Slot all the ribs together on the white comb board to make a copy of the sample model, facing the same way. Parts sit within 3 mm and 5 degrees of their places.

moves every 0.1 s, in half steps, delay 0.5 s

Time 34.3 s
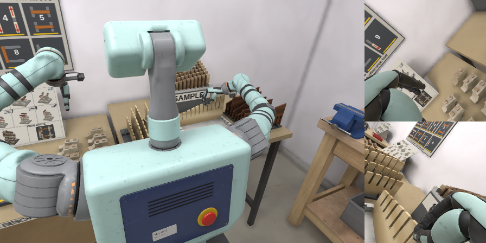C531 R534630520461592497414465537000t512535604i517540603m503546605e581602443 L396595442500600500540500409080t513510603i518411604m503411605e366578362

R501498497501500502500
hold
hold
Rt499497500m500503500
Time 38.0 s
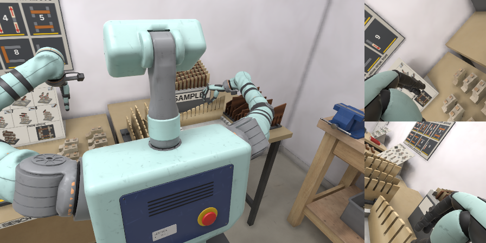C531 R535627521459591496415463537017t510520606i517549606m504549601e579601444 L396595442500600500540500409080t513510603i518411604m503411605e366578362

hold
hold
hold
hold
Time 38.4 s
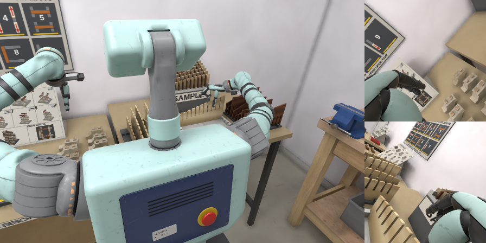C531 R535627521459591496415463537057t513492604i513587605m505537566e579601444 L396595442500600500540500409080t513510603i518411604m503411605e366578362

R493494492t500501500i500496501
R489492488501498497500t500506501i500488502
R483490487501494497500t500512501i500483501
R473490485502490496500t500515501i500485501
R463492480503488494500t500513500i500488500
R455492473503486494500t500512500i500488500
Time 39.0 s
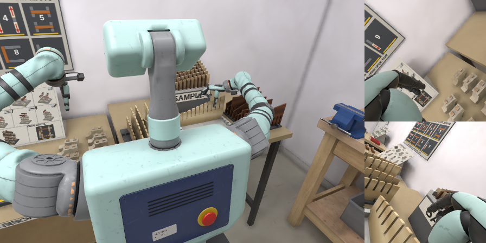C531 R535627521459591496415463537061t513490603i513589604m505536562e579601444 L396595442500600500540500409080t513510603i518411604m503411605e366578362

R450492469505484493500t500513500i500488500
R442494464506480490500t500512500i500488500
R433496460506478490500t500510500i500489500
R424496456507476489500t500509500i500494500
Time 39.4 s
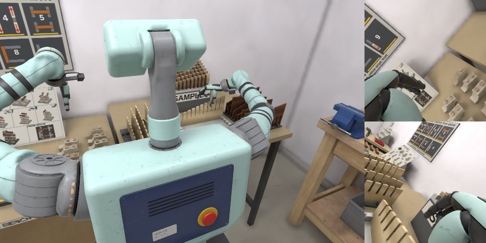C531 R531626519461592495413464533042t513500605i513573605m505536562e579601444 L396595442500600500540500409080t513510603i518411604m503411605e366578362

R419496452506472487500t500504500i500498500
R418494450506472487500t500504499i501494498m500500499
R418492453506474487500t500501500i500498500m500501500
R416492454506472487500t500504500
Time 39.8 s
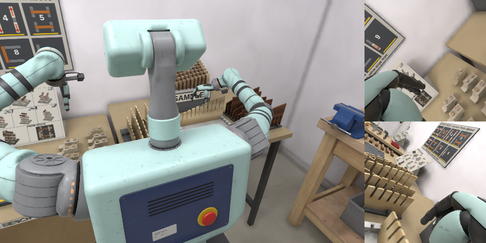C531 R520625512468595494407470521021t513515605i513560606m505536562e578602444 L396595442500600500540500409080t513510603i518411604m503411605e366578362

R419494454506472487500m500500501
R423494454507476489500t500504499i500496499m501500500
R431494456507478489500t500502500i499500500
R439494461506480490500i500501500
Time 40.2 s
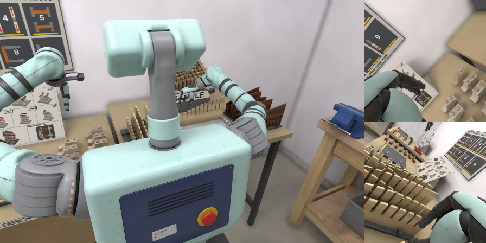C531 R503625503479597494402479500010t513522605i513553605m505536562e572602447 L396595442500600500540500409080t513510603i518411604m503411605e366578362

R449496467505482493500
R456498472505484493500
R464502477503488494500
R473502481502492496500m499500500
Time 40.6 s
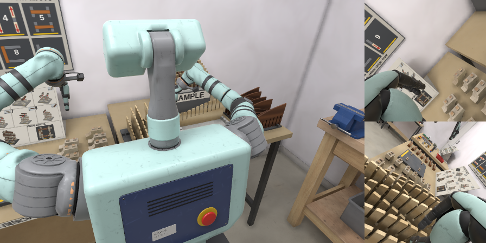C531 R485625493490599496403489479006t513526604i513551605m505537562e560600451 L396595442500600500540500409080t513510603i518411604m503411605e366578362

R483502487502494499500
R491500492502496499500
R497498495
hold
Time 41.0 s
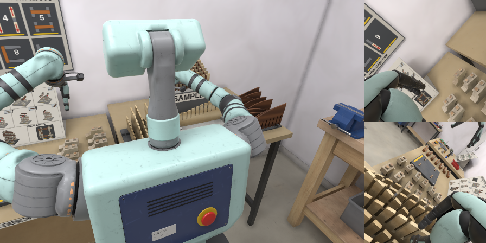C531 R473625486498600499406498465006t513526604i513552605m506537562e550599453 L396595442500600500540500409080t513510603i518411604m503411605e366578362

hold
hold
hold
hold
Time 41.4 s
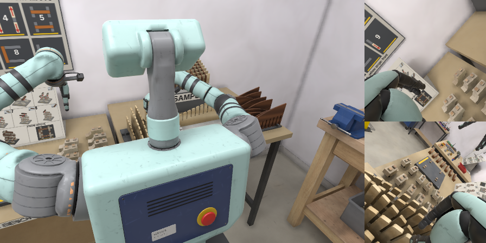C531 R468626484500600501408500461006t513526605i513552605m505537562e546599454 L396595442500600500540500409080t513510603i518411604m503411605e366578362

R503498498
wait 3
R502500499500498500500
R502504499
R501508497
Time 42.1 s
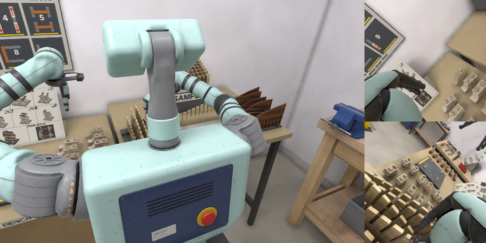C531 R468626483500600501408500460006t513526605i513552605m505537562e546599454 L396595442500600500540500409080t513510603i518411604m503411605e366578362

R502508496
R503508498
R502508499
R501508497
R501508497
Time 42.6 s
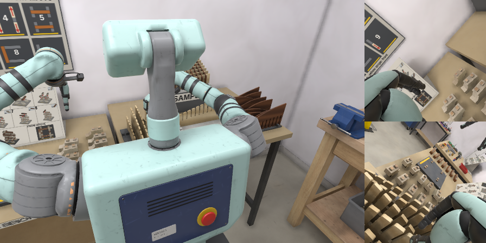C531 R468627484500600500408500460006t513526605i513552605m505537562e546599453 L396595442500600500540500409080t513510603i518411604m503411605e366578362

R501508497
R503508498
R503506498
R503502498
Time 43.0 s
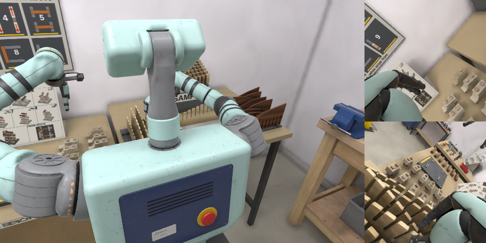C531 R469629483500600500409500460006t513526605i513552605m505537562e546601453 L396595442500600500540500409080t513510603i518411604m503411605e366578362

hold
R501498497
hold
hold
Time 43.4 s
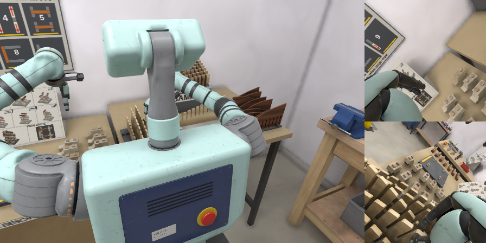C531 R469632483500600500408500460006t513526605i513552605m505537562e546602453 L396595442500600500540500409080t513510603i518411604m503411605e366578362

Rt499504500i500495500
Rt499505500
Ri500494500
Rt500505500i501494500
Rt500505500i501494500
Rt501503499i501496498
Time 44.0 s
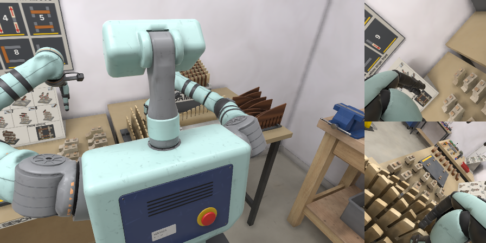C531 R469632483500600500408500460005t513527605i513552605m505537562e546602453 L396595442500600500540500409080t513510603i518411604m503411605e366578362

Rt501507497i501493497m500500499
Rt502511495i502489495m500500497
Rt501511496
Rt501511496i502489496m500500497
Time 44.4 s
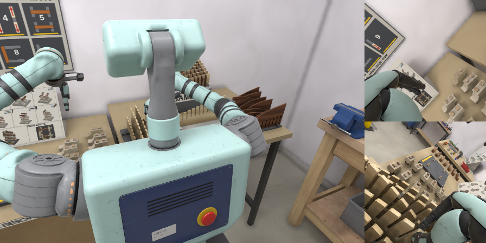C531 R469632483500600500408500460000t512531605i513547606m505537562e546602453 L396595442500600500540500409080t513510603i518411604m503411605e366578362

Rm500500497
hold
Rm500500497
hold
hold
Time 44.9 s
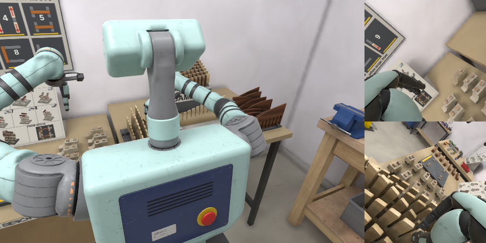C531 R469633483500600500408500460000t513532604i514546605m505537560e546603453 L396595442500600500540500409080t513510603i518411604m503411605e366578362

R502492499m500500498
R503486498
R502482496
R501478497m500501498
R501472497
R501468497
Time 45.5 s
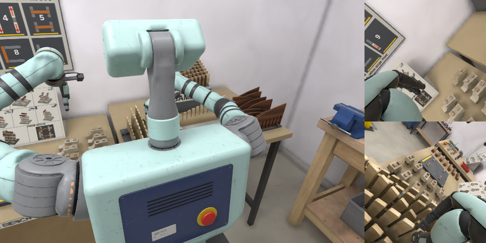C531 R469633483500600500408500460000t513532604i514546606m505537556e546603453 L396595442500600500540500409080t513510603i518411604m503411605e366578362

R501462497
R501458497
R503456498
R503452498
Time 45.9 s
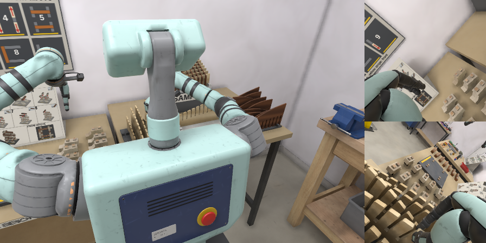C531 R469630483500600501409500460000t513532604i514546606m505537554e546601453 L396595442500600500540500409080t513510603i518411604m503411605e366578362

R501452497
R500452496
R499454498
R500456500
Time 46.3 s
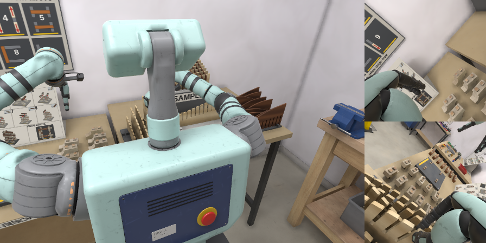C531 R469622483500600501408500460000t513532604i514546606m505538553e546597454 L396595442500600500540500409080t513510603i518411604m503411605e366578362

R502458499
R503462498
R503470498
R502476499
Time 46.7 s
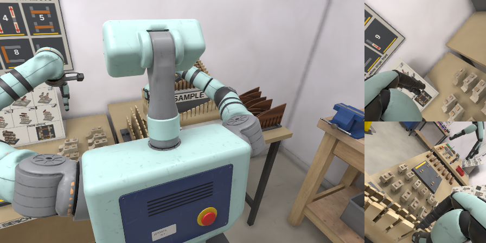C531 R469612483500600501408500460000t513532604i514546606m505538553e545591455 L396595442500600500540500409080t513510603i518411604m503411605e366578362

R501482497
R501486497
hold
R502494496
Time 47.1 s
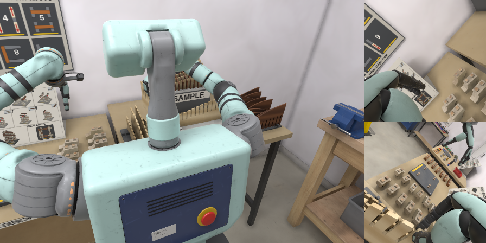C531 R469604484500600500409500460000t512532604i514546606m505538553e544585455 L396595442500600500540500409080t513510603i518411604m503411605e366578362

Rt502510497
hold
hold
R503492498
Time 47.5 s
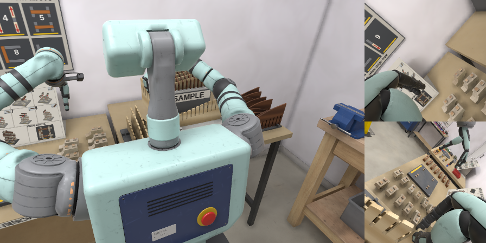C531 R469600484500600500409500460000t512532604i514546606m505538553e543583455 L396595442500600500540500409080t513510603i518411604m503411605e366578362

R507488500500504500500
R510486501500506500500
R512484500500508500500
R514484504501510502500
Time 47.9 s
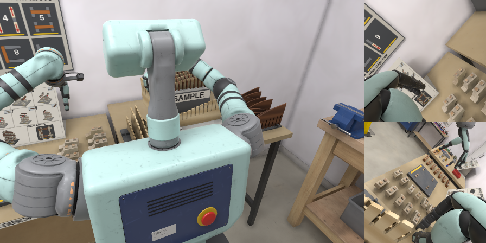C531 R469600483500600501408500460000t513532604i514546606m505538553e543583455 L396595442500600500540500409080t513510603i518411604m503411605e366578362

R518486508501512502500
R523488508500516500500t503511497
R526490508500518500500
R529492511500518500500
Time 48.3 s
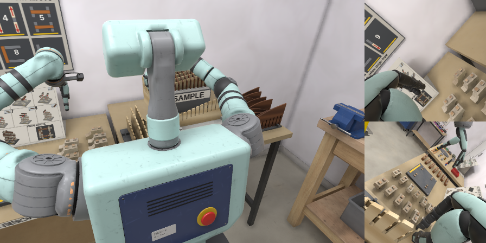C531 R470598484500600500408500462000t513532604i514546606m505538553e544582455 L396595442501600500540500409080t513510603i518411604m503411605e366578362

R533492513500520500500
R535492512501524502500
R537492513501528502500
R541492516500528500500
